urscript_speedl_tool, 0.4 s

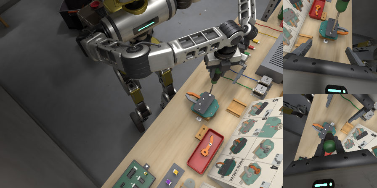R 205 645 433, 1 100 -1, 100 -1 7, 29. L 263 762 502, -48 65 -59, -77 0 63, 110. Base. Camera 881, -13 86 49, 99 15 0

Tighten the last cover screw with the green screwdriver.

speedl(in_tool([-0.002, 0.005, 0.001, -0.02, 0.03, -2.23]), a=5) # right
rq_move(255) # right
speedl(in_tool([0.000, 0.000, 0.000, 0.00, 0.00, 0.00]), a=5) # left
rq_move(0) # left
set_base([0.000, 0.000, 0.000])
